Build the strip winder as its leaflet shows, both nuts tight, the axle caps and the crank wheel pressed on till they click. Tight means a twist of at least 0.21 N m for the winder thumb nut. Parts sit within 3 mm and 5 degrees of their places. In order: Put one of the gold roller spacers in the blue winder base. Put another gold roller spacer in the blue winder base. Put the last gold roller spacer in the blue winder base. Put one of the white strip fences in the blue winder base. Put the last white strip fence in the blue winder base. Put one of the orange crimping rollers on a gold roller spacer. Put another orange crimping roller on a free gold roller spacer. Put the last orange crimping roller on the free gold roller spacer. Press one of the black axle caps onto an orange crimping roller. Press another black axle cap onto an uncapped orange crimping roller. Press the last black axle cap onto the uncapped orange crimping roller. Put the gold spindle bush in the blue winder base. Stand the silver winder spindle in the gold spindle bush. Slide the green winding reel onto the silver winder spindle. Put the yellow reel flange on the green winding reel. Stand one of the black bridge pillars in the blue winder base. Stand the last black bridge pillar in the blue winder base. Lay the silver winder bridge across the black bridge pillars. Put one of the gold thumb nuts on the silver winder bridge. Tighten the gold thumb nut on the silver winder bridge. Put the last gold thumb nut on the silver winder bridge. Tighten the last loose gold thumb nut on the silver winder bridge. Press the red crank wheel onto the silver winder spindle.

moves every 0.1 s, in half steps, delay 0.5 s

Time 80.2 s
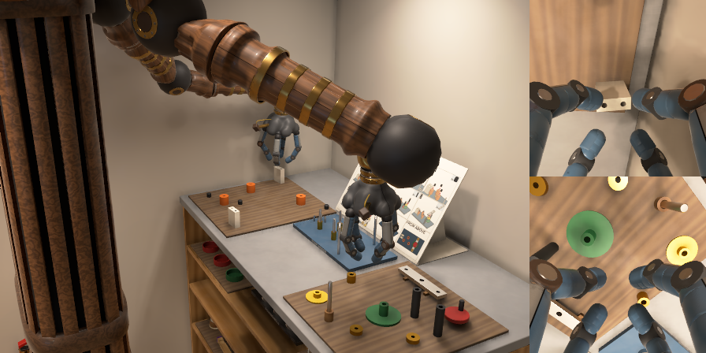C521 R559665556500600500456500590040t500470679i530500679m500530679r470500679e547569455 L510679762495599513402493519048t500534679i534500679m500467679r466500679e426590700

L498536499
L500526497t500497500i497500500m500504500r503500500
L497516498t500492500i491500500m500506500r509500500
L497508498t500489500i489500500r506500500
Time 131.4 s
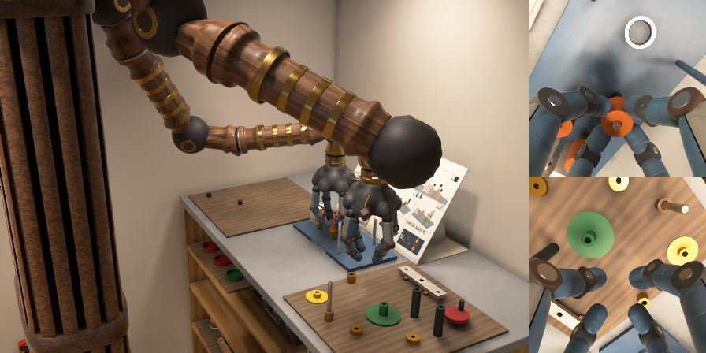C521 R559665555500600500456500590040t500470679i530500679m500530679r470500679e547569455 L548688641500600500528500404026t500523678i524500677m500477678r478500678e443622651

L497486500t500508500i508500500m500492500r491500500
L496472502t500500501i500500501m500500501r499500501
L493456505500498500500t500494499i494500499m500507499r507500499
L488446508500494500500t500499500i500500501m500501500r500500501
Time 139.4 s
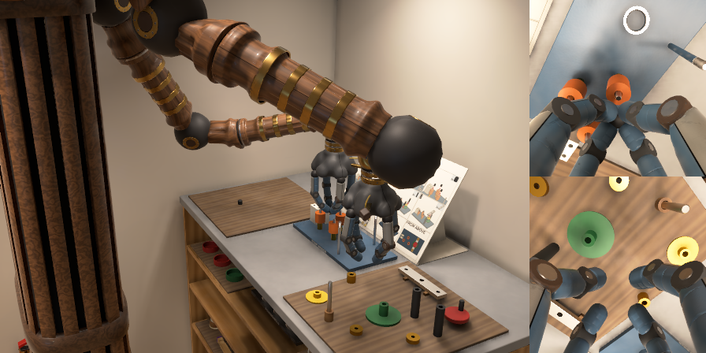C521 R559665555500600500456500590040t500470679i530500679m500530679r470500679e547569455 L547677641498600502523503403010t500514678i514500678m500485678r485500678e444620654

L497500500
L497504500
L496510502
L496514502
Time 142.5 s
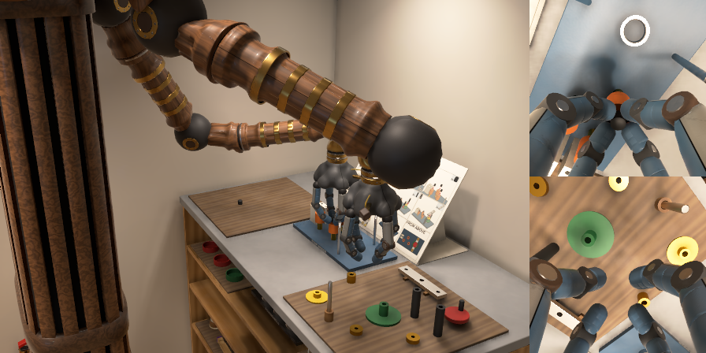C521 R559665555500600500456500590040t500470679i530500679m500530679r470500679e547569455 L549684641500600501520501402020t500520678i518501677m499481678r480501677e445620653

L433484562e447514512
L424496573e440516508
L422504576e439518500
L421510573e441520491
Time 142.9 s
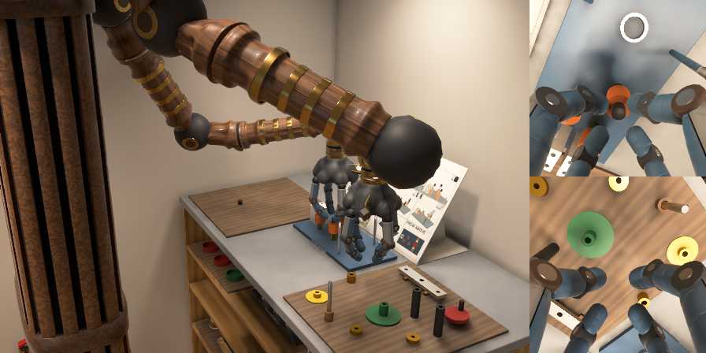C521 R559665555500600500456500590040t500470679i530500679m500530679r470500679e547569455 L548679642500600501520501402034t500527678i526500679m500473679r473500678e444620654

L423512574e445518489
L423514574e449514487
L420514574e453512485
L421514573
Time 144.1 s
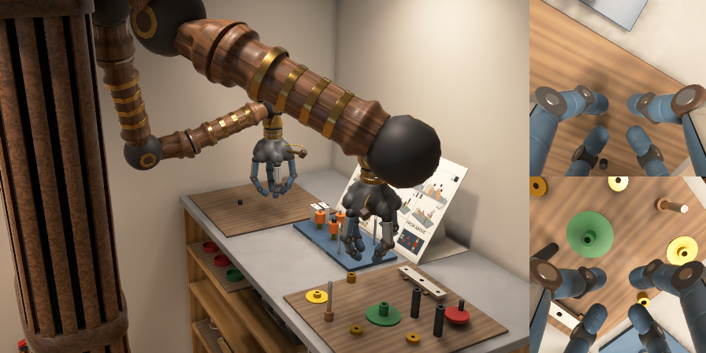C521 R559665555500600500456500590040t500470679i530500679m500530679r470500679e547569455 L502680685501600501520501402034t500527678i526500679m500473679r473500679e408632644

L456524539
L473524522
L487518510
L496510502
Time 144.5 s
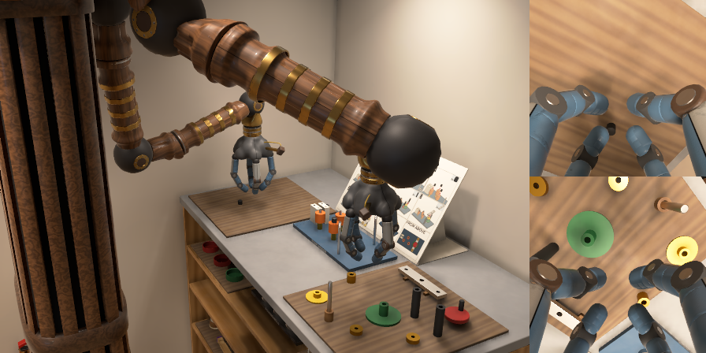C521 R559665555500600500456500590040t500470679i530500679m500530679r470500679e547569455 L486683701500600501520501402034t500527678i526500679m500473679r473500679e402633642

hold
hold
hold
L497506500
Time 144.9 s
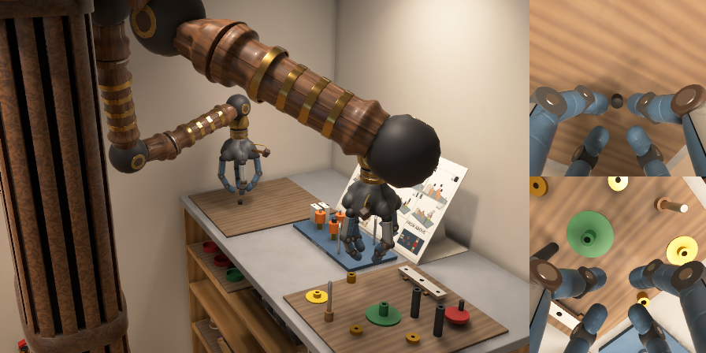C521 R559665555500600500456500590040t500470679i530500679m500530679r470500679e547569455 L476689711500600501520501402034t500527678i526500679m500473679r473500679e399633641

L497514500
L497524500
L497530500
L497530500
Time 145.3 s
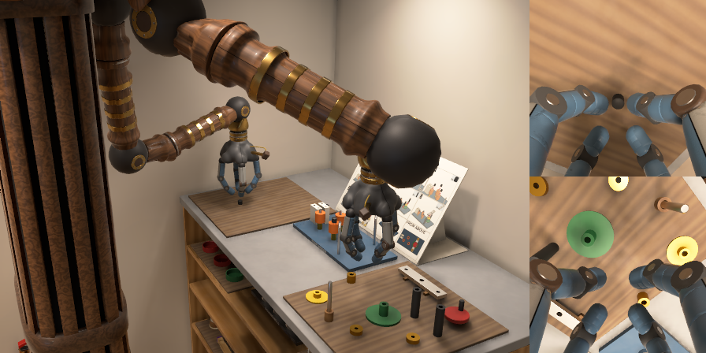C521 R559665555500600500456500590040t500470679i530500679m500530679r470500679e547569455 L476690711500600501520501402034t500527678i526500679m500473679r473500679e399633641

L497524500t500498500i498500500m500502500r503500499
L498514499t500492500i492500500m500508500r509500499
L498508499t500489500i489500500m500511500r512500500
Lt500489500i489500500m500512500r511500500
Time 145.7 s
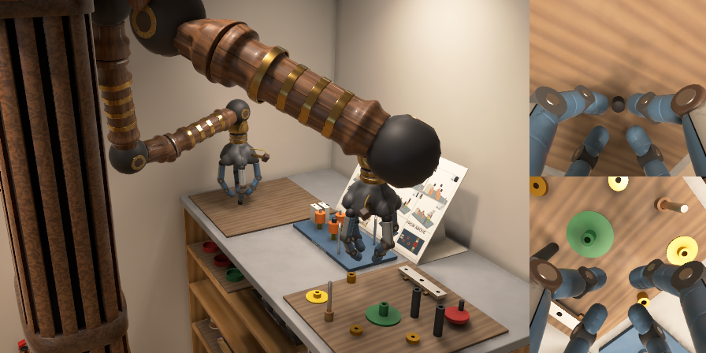C521 R559665555500600500456500590040t500470679i530500679m500530679r470500679e547569455 L475693711500600501520501402034t500527678i526500679m500473679r473500679e400633640

Lt500494497i490500495m500509495r509500495
Lt500486492i478500487m500522487r521500487
Lt500480486i469500478m500530478r530500478
Lt500479487i469500479m500530480r530500479
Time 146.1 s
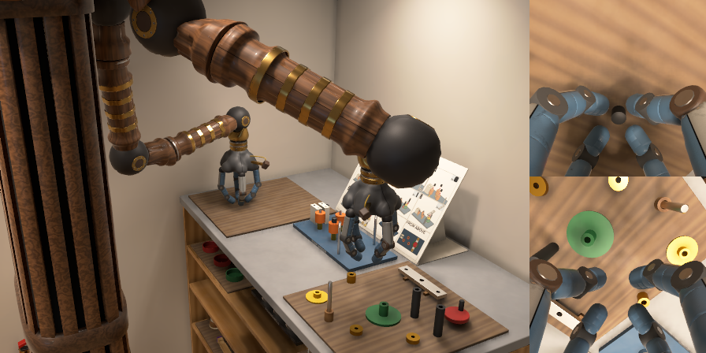C521 R559665555500600500456500590040t500470679i530500679m500530679r470500679e547569455 L475699712500600501520501402030t500524679i524500679m500475679r476500679e400634639

L498496499t500478486i468500477m500531478r532500477
L498486499500502500500
L501474496500504500500e493496518
L521458483500512500500
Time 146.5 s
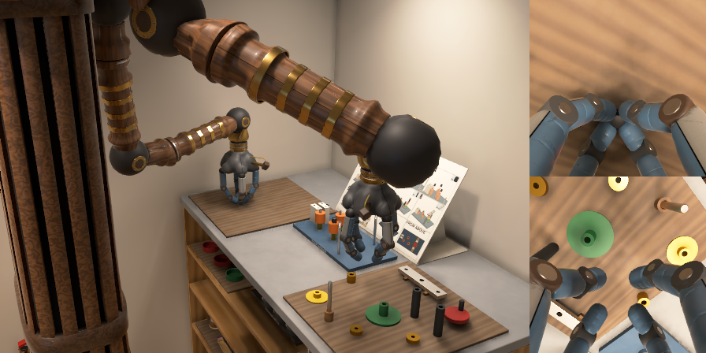C521 R559665555500600500456500590040t500470679i530500679m500530679r470500679e547569455 L475699712500600501520501402011t500515677i515500678m500485677r485500677e400634639

L541450468500520500500
L563454453500526500500t500479486i469501478m500530479r531500478
L576464443500526500500
L583472438498526499500e525482548
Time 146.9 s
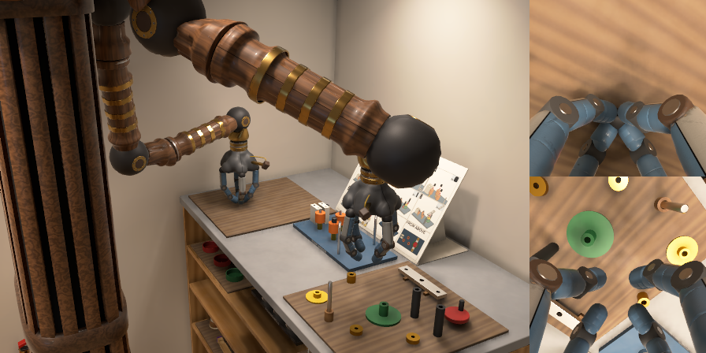C521 R559665555500600500456500590040t500470679i530500679m500530679r470500679e547569455 L476698712500600501519501402009t500514677i514500677m500485677r486500677e400634639

L584478437498526499500e530480552
L583480438498526499500e540480550
L584482437498526499500e548480546
L583482438498526499500m501530479r530499479e553476542
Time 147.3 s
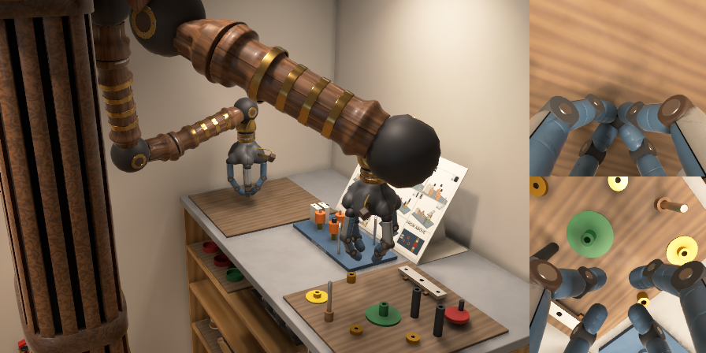C521 R559665555500600500456500590040t500470679i530500679m500530679r470500679e547569455 L484689705500600502506502400009t500514677i514500677m500485677r486500677e401633644

L583482438500526497500e558474539
L583480438500526497500e564470538
L584480437498526499500e572468535
L586480438497524498500e577466528
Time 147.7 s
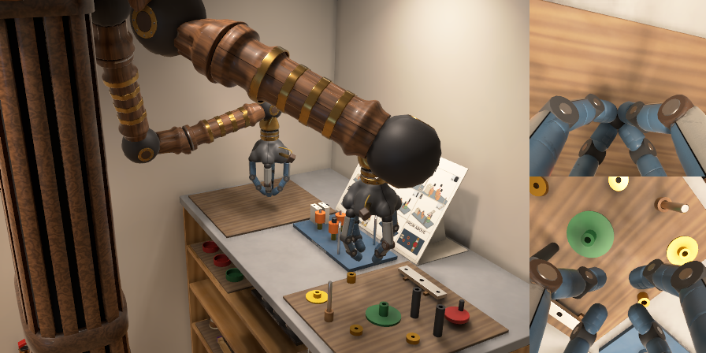C521 R559665555500600500456500590040t500470679i530500679m500530679r470500679e547569455 L503684692499600502486501401009t500514677i514500677m500485677r486500677e408629653

L584482439498524496500e579464522
L585484442500526497500
L582486442500526497500
L570496451500526497500
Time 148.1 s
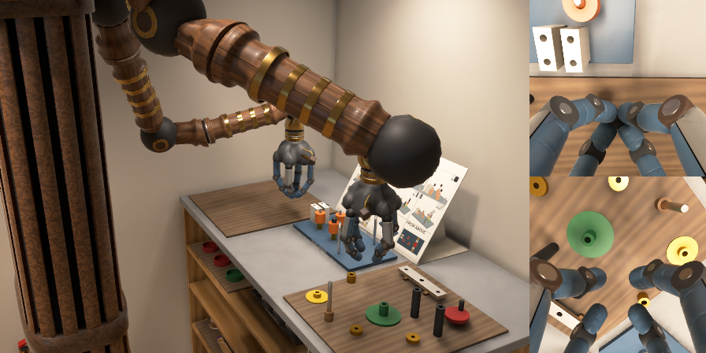C521 R559665555500600500456500590040t500470679i530500679m500530679r470500679e547569455 L522680678499600502466501406009t500514677i514500677m500485677r486500677e420623662

L554506461500526497500
L530514478498522499500
L512516492497516498500
L500510500498510496500
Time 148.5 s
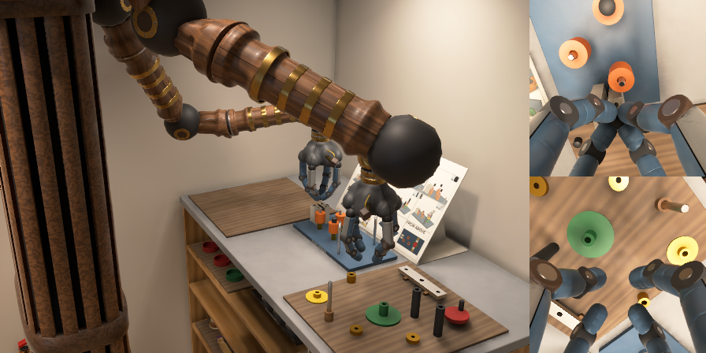C521 R559665555500600500456500590040t500470679i530500679m500530679r470500679e547569455 L541676664499600502449501414009t500514677i514500677m500485677r486500677e438615667

hold
hold
hold
L499506502
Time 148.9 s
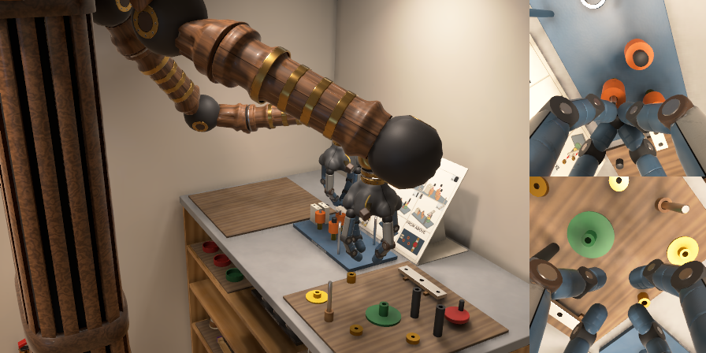C521 R559665555500600500456500590040t500470679i530500679m500530679r470500679e547569455 L554677655499600502434501425009t500514677i514500677m500485677r486500677e450610666

L500512500
L498516499i469500478m500529480r530500479
L497514500e509494502
L497514500
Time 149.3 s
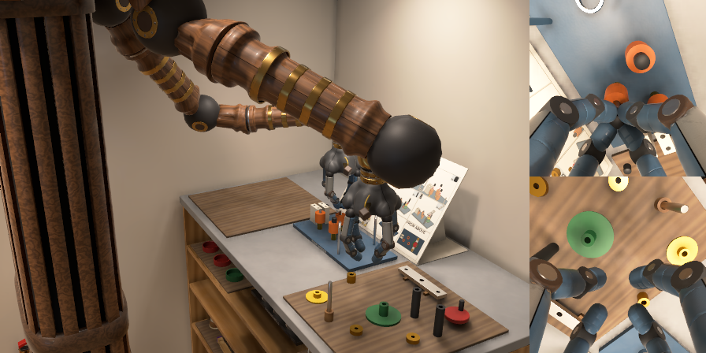C521 R559665555500600500456500590040t500470679i530500679m500530679r470500679e547569455 L554678655501600501430501428009t500514677i514500677m500485677r486500677e450610666

L496514502
L496516502
L499516502
L497518500
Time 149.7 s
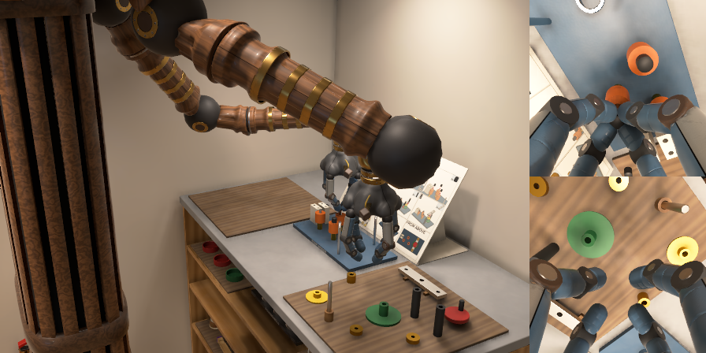C521 R559665555500600500456500590040t500470679i530500679m500530679r470500679e547569455 L555681655501600501431501428009t500514677i514500677m500485677r486500677e450610666

L499518502m500531478r531500478
L499520502
L497516500
L497510500i469500477r532499477
